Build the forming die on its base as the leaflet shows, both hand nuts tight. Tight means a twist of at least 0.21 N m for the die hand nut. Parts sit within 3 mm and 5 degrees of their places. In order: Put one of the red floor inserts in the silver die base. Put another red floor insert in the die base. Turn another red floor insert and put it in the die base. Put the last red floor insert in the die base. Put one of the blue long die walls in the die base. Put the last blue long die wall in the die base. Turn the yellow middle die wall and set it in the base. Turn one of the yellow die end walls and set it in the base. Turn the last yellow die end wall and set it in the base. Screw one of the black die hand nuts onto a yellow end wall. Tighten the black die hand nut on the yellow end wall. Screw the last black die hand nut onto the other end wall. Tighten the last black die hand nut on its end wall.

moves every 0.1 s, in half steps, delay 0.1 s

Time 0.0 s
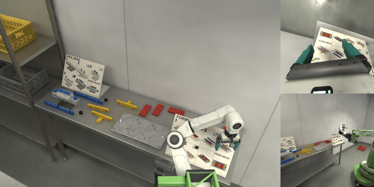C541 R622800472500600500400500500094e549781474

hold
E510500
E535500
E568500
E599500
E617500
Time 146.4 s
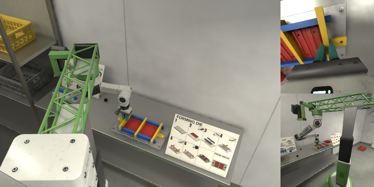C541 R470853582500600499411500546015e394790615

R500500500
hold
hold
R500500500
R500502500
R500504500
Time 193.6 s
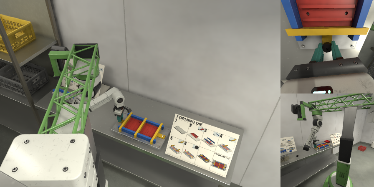C541 R459859588500600500470500405028e381818565

R500500500500546500500e481474553
R500500500500568500500e474456583
R500500500500584500500
R501500502500596500500
R501500502500604500500
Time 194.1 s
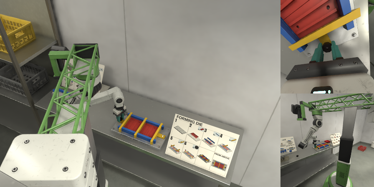C541 R459859588500600500425500434028e377811579

R501500502500608500500
R501500502500608500500e503436588
R501500502500608500500e508442577
R501500502500608500500
R502500501500608500500
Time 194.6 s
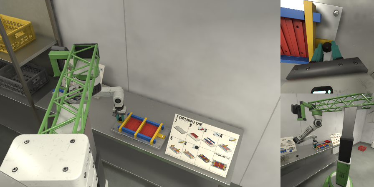C541 R459859588500600500403500525028e377796600

R502500501500608500500
R502500501500608500500
R502500501500608500500
R502500501500608500500
R502500501500608500500e553430558
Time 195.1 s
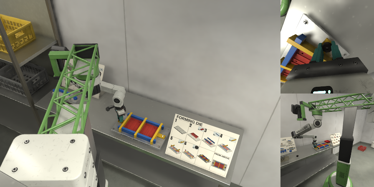C541 R459860588500600499467501594028e384779617

R502500499500608500500
R502500499500608500500
R502500499500608500500e569430544
R502500499500608500500
R502500499500608500500
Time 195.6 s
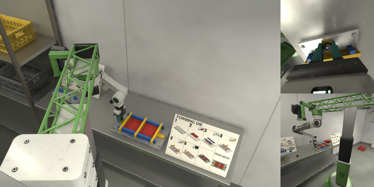C541 R459860588500600500560501580028e400761631

R502500499500608500500
R502498499500608500500e551462513
R500498500500608500500e520484505
R500498500500608500500e504496501
R500498500500608500500e513492501
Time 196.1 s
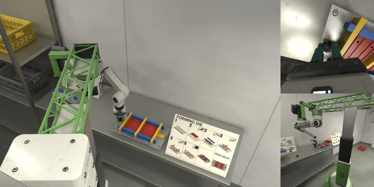C541 R459860588499600500600501495028e414750635

R500498500500608500500e515492500
R500498500500608500500e508496500
R500498500500608500500e506496500
R500498500500608500500e504496501
R500498500500608500500e513492501
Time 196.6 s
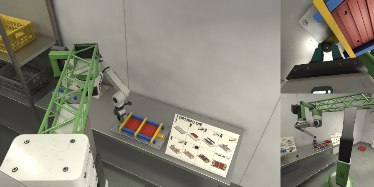C541 R459860588500600501542501409028e417748636

R500498500500606500500
R500498500500592500500e561460504
R500498500500570500500
R500498500500542500500
R500498500500518500500
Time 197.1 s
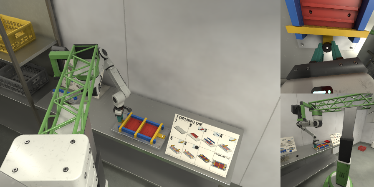C541 R459860588500600501474501403028e427742636

hold
hold
hold
R500498500500500500515
R500498500500500500511
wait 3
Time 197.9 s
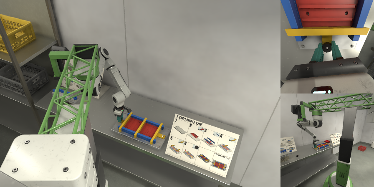C541 R459860588500600501470501405033e429741636

R500500500
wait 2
R500500500500478500500
R500498500500452500500
R500498500500424500500
R499500498500406500500
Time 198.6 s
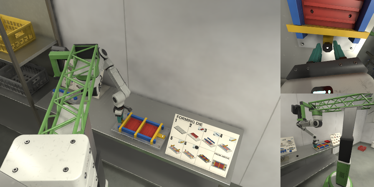C541 R459860588500600501486501401039e425743636

R499500498500396500500
R500500500500392500500
R500500500500392500500
R500500500500394500500e426570464
R499500498500394500500
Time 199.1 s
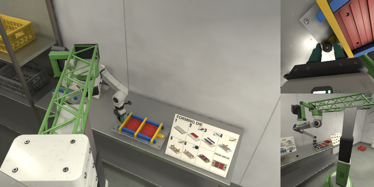C541 R459859588500600500571500430039e404758633

R499500498501392502500
R500500500502392501500
R500500500502394499500
R500500500500394500500
R500500500500394500500
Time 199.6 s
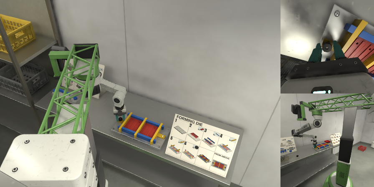C541 R459859588499600500598501520039e387776621

R500500500500392500500
R499498498500392500500e467572424
R500500500501394502500
R502500499501394502500
R500500500500394500500
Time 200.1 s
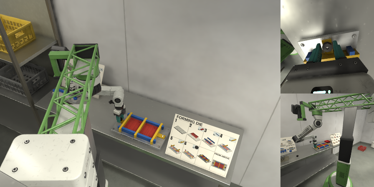C541 R459859588500600499538501593039e377794602

R500500500502392499500
R500500500502392501500e502560413
R502500499501394502500
R502500499500394500500
R500500500500394500500e514538434
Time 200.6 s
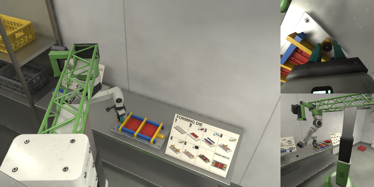C541 R459859588500600499444501583039e376809581

R500498500500394500500e509520464
R500500500500392500500e503506489
R500500500500392500500e501502498
R500500500500392500500e501502498
R500498500500394500500e501502498
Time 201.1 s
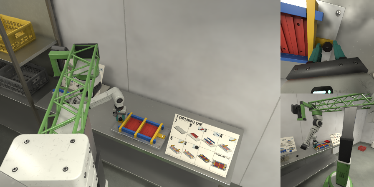C541 R459860588501600500400501500039e378815571

R499498498500394500500e501502498
R499500498500392500500e501502498
R500500500500396500500e501502498
R500500500500414500500e501502496
R500500500500438500500
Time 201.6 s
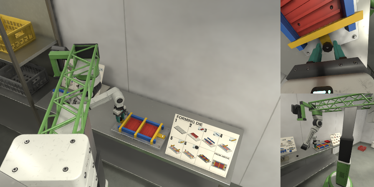C541 R459860588500600501451501413039e379815570

R500500500500466500500
hold
hold
hold
hold
R499500498500500500460
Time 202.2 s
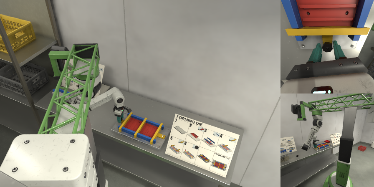C541 R459860588500600501470501405039e380816568

R499502498
hold
hold
hold
hold
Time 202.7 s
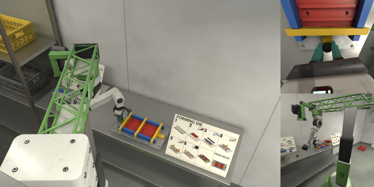C541 R459860588500600501470501405028e379816568

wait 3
R500500500500522500500
R500500500500546500500
R500500500500574500500
R500500500500594500500
R500500500500606500500
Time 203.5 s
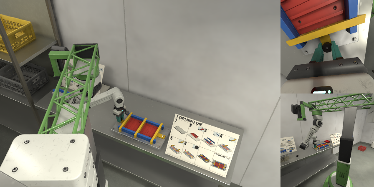C541 R459860588500600501436501423028e378813574

R500500500500610500500
R500500500500610500500e497438592
R500500500500612500500
R500500500500612500500
R499500498500610500500
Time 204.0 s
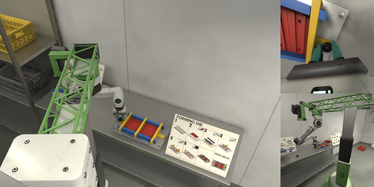C541 R459860588501600500402501518030e377795600

R500500500500608500500
R500498500500608500500e533428576
R500498500500610500500
R499498498498610501500
R499498498498608501500
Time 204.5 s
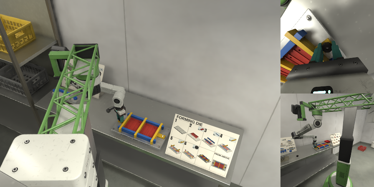C541 R459860588501600500451500587029e383781616

R502498499500608500500e556430555
R502498499500608500500
R500498500500606500500
R498498501500586500500
R498498501500564500500e544456524
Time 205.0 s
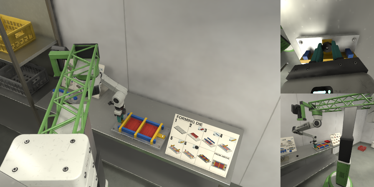C541 R459860588500600499542501591030e398764629

R500498500500536500500
hold
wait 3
R500498500500502500515
R500498500500502500511
hold
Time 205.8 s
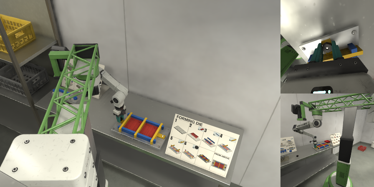C541 R459860588500600499560501580030e403758632

hold
hold
hold
hold
hold
Re485516491
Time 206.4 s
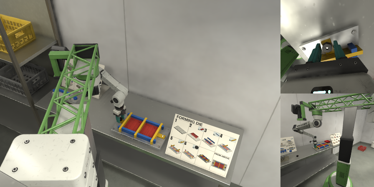C541 R459860588500600499560501580041e403758632

Re459538480
Re441558466
Re439564458
Re442566453
Re447568448
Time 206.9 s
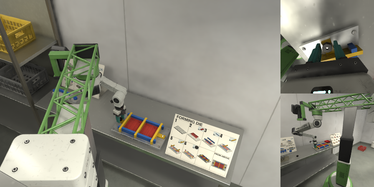C541 R459860588500600499560501580041e393768626

Re452566444
Re460564442
R501490498e471548454
R499478498e483526474
R500464500e492502494
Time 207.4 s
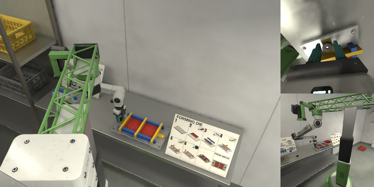C541 R459858588500600499560501580041e381784613

R498452501e495488505
R488448503502494499500
R477452506502484499500
R465468509500474500500
R462488512500468500500
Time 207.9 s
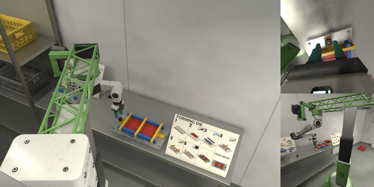C541 R454846589500600500552500586041e374781610

R458500513498464501500
R458500513501464502500
R456500514501464502500
R458500513500466500500
R456500514500466500500
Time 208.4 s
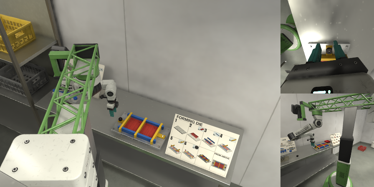C541 R444846592500600500525500597041e364780602

R457500511500464500500
R456500512500464500500
R456500512500466500500
R456500514500466500500
R456500514500464500500
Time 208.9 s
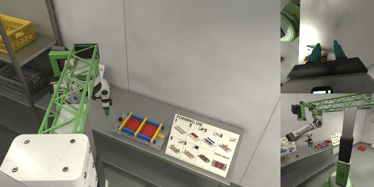C541 R433846596500600500493500600041e352778589

R456500514500464500500
R456500514500466500500
R456498514500466500500
R456498514500464500500
R458500513500464500500
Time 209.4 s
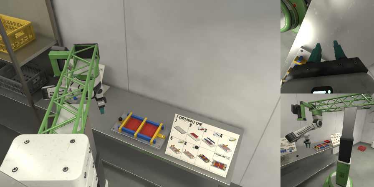C541 R421846599500600500461500592041e344775575

R458500513500466500500
R456500514501466502500
R456500514501464502500
R456500514500464500500
R456500514500464500500
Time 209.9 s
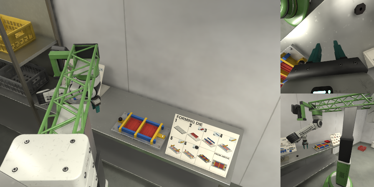C541 R410846603500600500434500575041e340774563

R456500514500466500500
R458500513500466500500
R456500512500464500500
R456500512500464500500
R456500514500466500500
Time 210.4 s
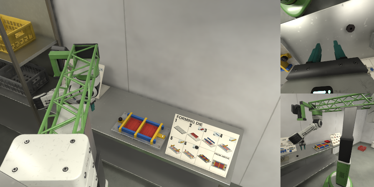C541 R398846607500600500413501550041e338775553

R458500513500466500500
R458500513500464500500
R458500513500464500500
R456498514500466500500
R456500514501466502500
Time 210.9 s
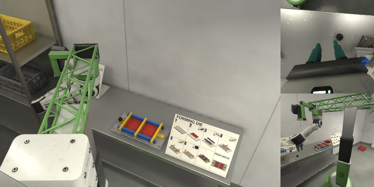C541 R387847610501600500402501519041e338776545

R456514514501470502500
R457532516500474500500
R464544514500484500500
R476550511
R486542508
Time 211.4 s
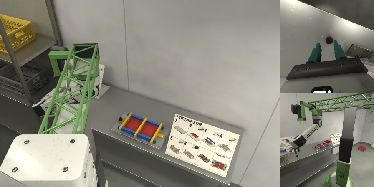C541 R376854614501600500400501498041e339779542

R489532507
R495518503
hold
hold
R500502500
R500506500
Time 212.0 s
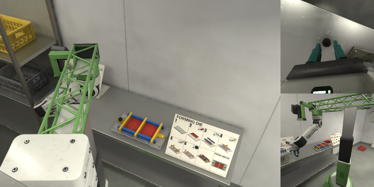C541 R375860615500600500400500498041e341782542

R502510499
R502514499
R500518500500498500500
R500520500
R502520499
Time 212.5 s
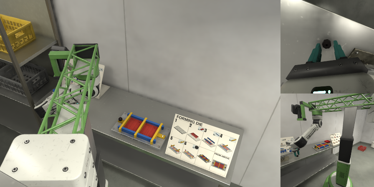C541 R375863615500600500400500498041e342784542

R501518498
R499512498
R500508500
hold
hold
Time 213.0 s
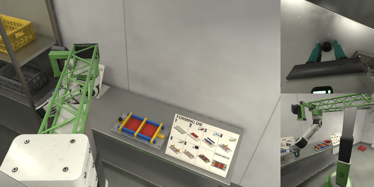C541 R375867615500600500400500497041e343786542

hold
R500500500500500500460
R500500500500500500460
R500500500500500500460
hold
R500498500500500500468
hold
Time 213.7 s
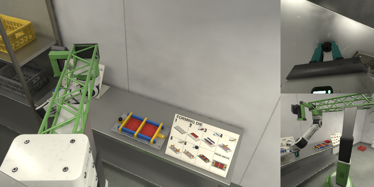C541 R375867615500600500400500497029e343786542

hold
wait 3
R502492499
R501482498
R501470498
R503462497
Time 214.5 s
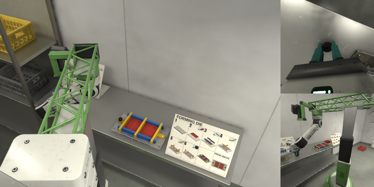C541 R375865615500600500400500497028e343785542

R507452496
R511444495
R524440489
R541442483500498500500
R562460475
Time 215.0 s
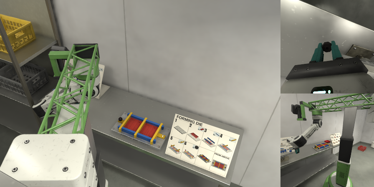C541 R379851613500600500400500497028e340780541

R577480469500498500500
R582494466500498500500e512520513
R582498466500496500500e512524515
R581500464
R584500465499498498500
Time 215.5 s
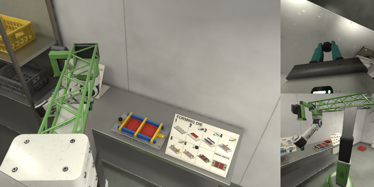C541 R399847605500600501400500494028e342784544

R586500467499496498500
R586500467
R584498467500498500500
R584498467500498500500e529528561
R584498465498496501500e526514582
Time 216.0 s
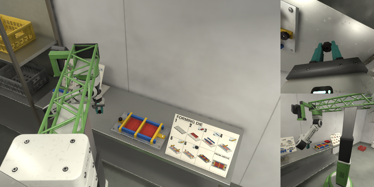C541 R421847596501600501400501491028e350795551

R584498465e529506600
R584498465500496500500e537502610
R584500465e549502615
R584500465499498498500e565502613
R584500465499496498500e579504610
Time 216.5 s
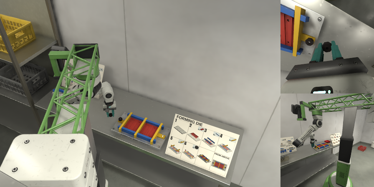C541 R443847586500600500401500489028e359797577

R584498465e592502606
R584498465500496500500e605500598
R584500465e612496588
R582502466499498498500e619490580
R583500468499496498500e618496562
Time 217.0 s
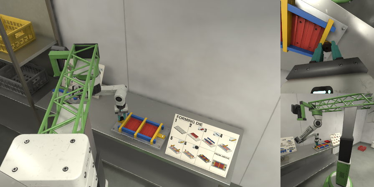C541 R465847577500600500401500486028e385797604

R584498465e622498546
R583498463500498500500e621494536
R583498463499498498500e618494523
R584498465499496498500e606508501
R584498465e605502497
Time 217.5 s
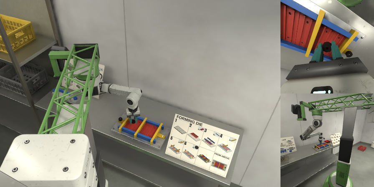C541 R487847568500600500402500483028e417796616

R584500465500498500500e607492497
R584500465499496498500e600494488
R582500466499496498500e589502476
R582498466e585504469
R584498465501498498500e584500465
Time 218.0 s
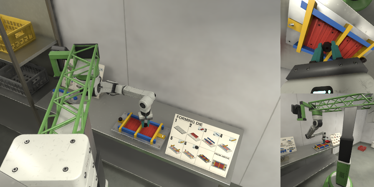C541 R512847558500600500402500480028e449796611

R584500465501496498500e582496466
R581500468499496498500
R575500472
R564508475500498500500
R553518480
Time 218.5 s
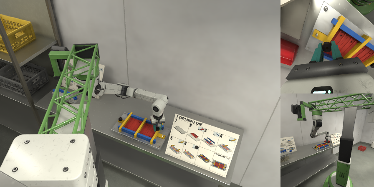C541 R530847550500600500403500477028e465795604

R540526485
R528528488e518500483
R518526491e511500489
R511518495
R505510497
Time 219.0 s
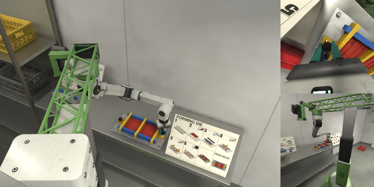C541 R539854546500600500403500477028e473795597

hold
hold
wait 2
R500498500500496500500
R500500500500490500500
R500500500500486500500
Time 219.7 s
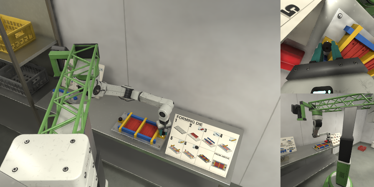C541 R539854546500600500403500475028e473795597

R501502502500482500500
R501500502500478500500
R498502501500476500500
R500504500502480499500
R500506500502488499500
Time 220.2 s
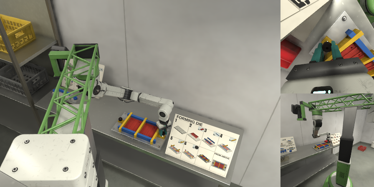C541 R539855546500600500410500457028e472798595

R500506500
R498506501
R500506500
R500504500
hold
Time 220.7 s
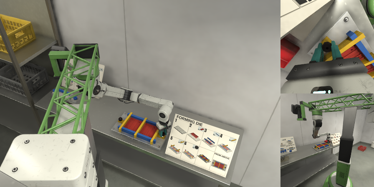C541 R539857546500600501411500454028e471799594

hold
hold
R500500500500508500500
R500500500500516500500e504490509
R500500500500528500500
R500500500500536500500
